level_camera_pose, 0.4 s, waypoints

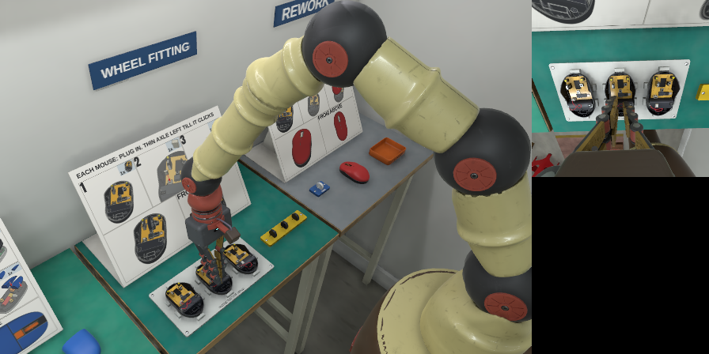R -47 862 626, 13 98 -12, 69 0 73, 10. Base. Camera 910, 5 66 75, 100 -8 0
R488716407513598488569500573010 B500500500

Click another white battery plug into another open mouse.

R488718407513598488569500573010
